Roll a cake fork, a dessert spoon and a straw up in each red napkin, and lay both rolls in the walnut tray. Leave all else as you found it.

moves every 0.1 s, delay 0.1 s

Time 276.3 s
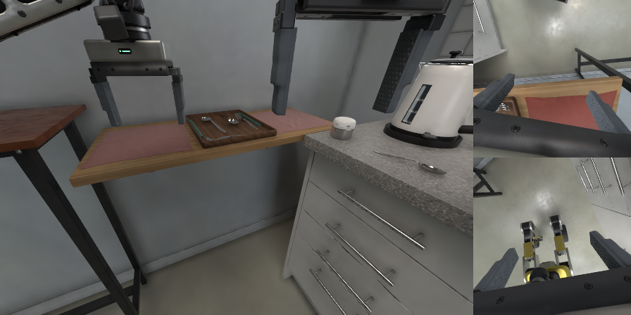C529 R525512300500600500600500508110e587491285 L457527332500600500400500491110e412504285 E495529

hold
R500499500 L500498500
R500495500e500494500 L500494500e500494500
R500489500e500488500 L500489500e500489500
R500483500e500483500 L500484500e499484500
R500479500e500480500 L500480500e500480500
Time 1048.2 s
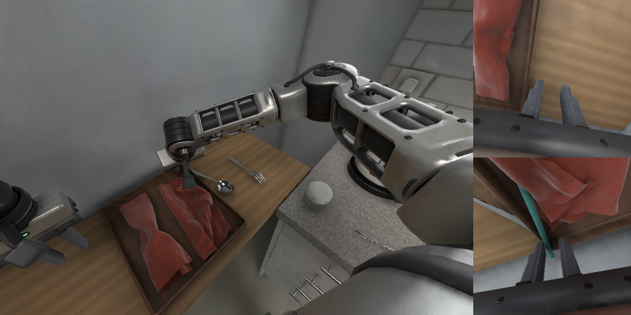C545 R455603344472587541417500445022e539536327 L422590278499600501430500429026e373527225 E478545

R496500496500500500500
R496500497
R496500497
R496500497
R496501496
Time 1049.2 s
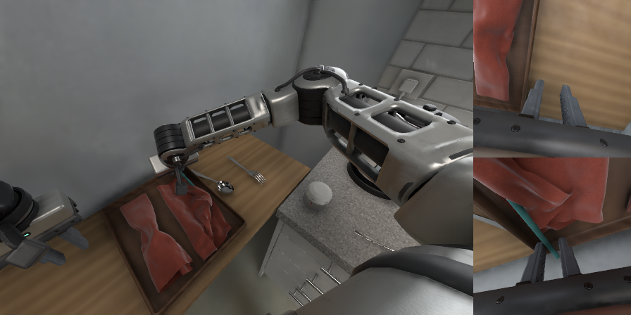C545 R451605341472587542417500445022e535537327 L422590278499600500430500429026e373528225 E478545

hold
hold
hold
hold
R501500501500496500496
R502501502500492500500
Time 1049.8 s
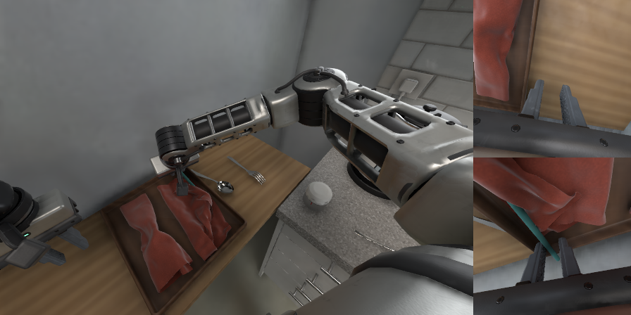C545 R451605341472587541417500444022e536537327 L422590278499600501430500429026e373528225 E478545

R502501502500491500495
R502500501500492500496
R501499501500495500500
hold
R500500500
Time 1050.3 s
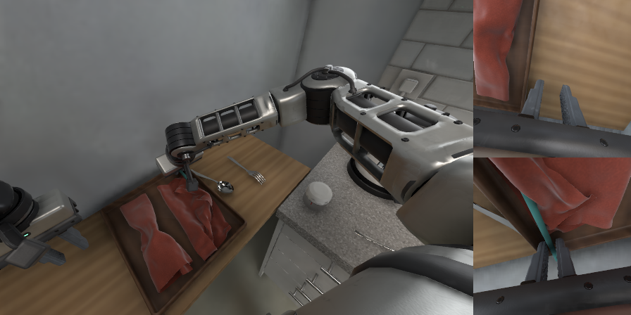C545 R452605342467587537425500434014e539537328 L422590278499600501430500429026e373528225 E478545

R500500500500500500496
hold
R500500500500500500497
hold
hold
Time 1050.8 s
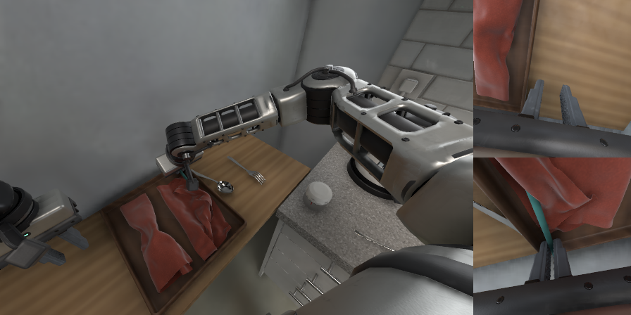C545 R452605342467587537425500434007e540537328 L422590278499600501430500429026e373528225 E478545

hold
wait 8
R499495501500498499500
R498490502499495499500
R501485505498492498500
R506483509497490497500
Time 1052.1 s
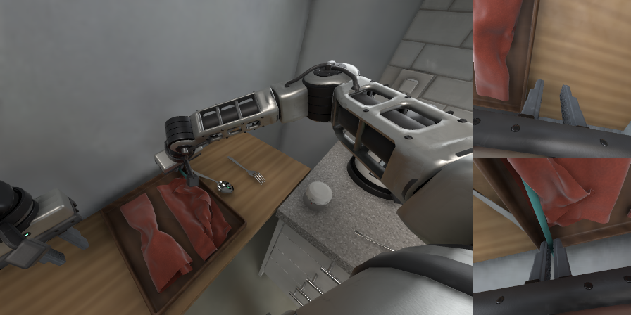C545 R452602343466588534430500429007e541534328 L422590278499600501430500429026e373528225 E478545

R512484514497489496500
R518488517497489497500
R523492520497493498500
R525496521
R526499521499500499500
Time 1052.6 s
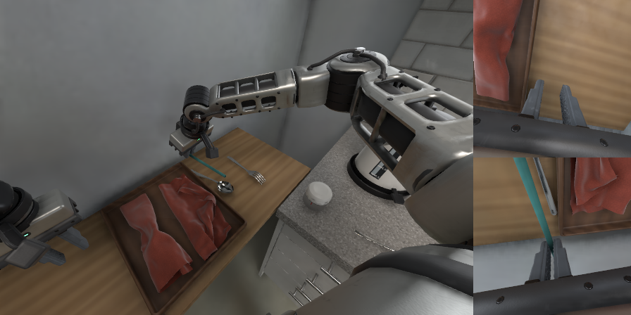C545 R462596353466591524441500419007e551531328 L422590278499600501430500429026e373528225 E478545

R527500520500501499500
R527501520500503499500e519497499
R527501519500504499500e519497498
R527501519500504500500e519499498
R527503519500504500500
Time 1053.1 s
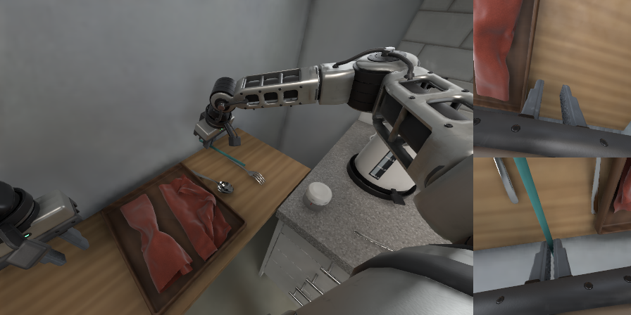C545 R477596364468591526437500422007e562531327 L422591278499600501430500429026e373528225 E478545

R526504519500504500500
R524506517500504500500
R521510513500504500500
R518514510500504499500
R514512508500503499500
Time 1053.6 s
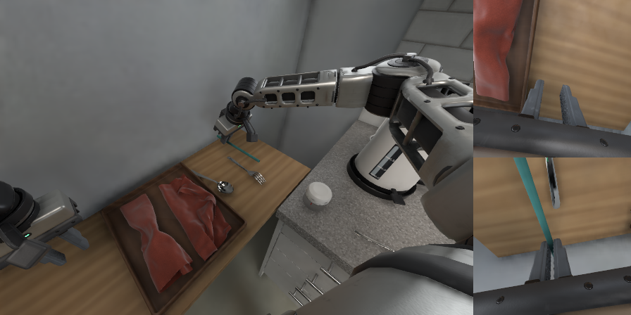C545 R490601372470591528431500427007e569533326 L422591278499600501430500429026e373528225 E478545

R510508505500502500500
R505505502
hold
hold
hold
R499503499
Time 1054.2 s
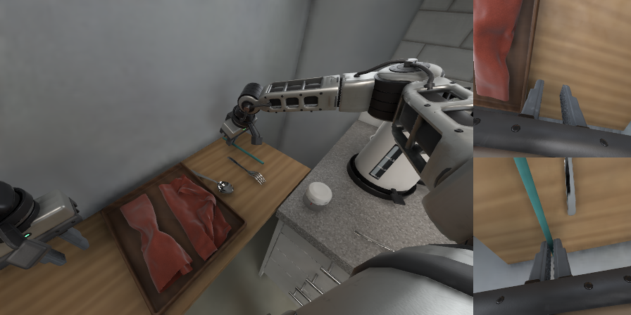C545 R492603373471591528430500428007e570534325 L422591278499600501430500429026e373528225 E478545

R499507499
R498508498
R498507498
R499508498
R499507499500500500503
